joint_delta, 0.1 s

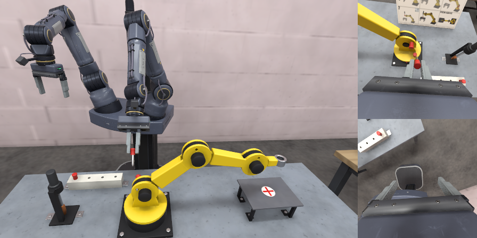R joints -22 8 -2 102 -19 78 25, 381 -173 309, 0 0 -100, 0 -100 0, 110. L joints -58 38 -67 123 -14 -3 36, 512 243 191, 66 21 -73, 32 -95 2, 17. Torso joints 505. Base. Camera 1002 503 593, -87 -18 -45, -23 97 5

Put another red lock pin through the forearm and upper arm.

L491516416563502339481483 B500500500
